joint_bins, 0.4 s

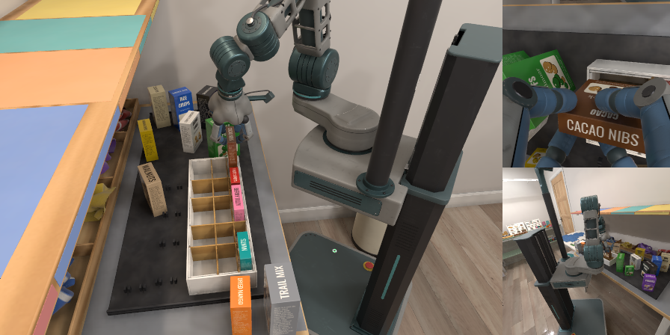R joints 19 -105 10 117 31 63 -26, 337 199 170, 22 -25 -94, 11 97 -23, 33, tips 0 -25 156, 25 0 157, 0 27 157, -26 0 157. Torso joints 591. Base. Camera -158 868 704, 42 -66 -62, -85 -53 -1

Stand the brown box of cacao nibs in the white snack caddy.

132 127 142 135 112 109 144 30 128 128 128 128 128 128 128 128 128 128 128 128 128 128 128 128
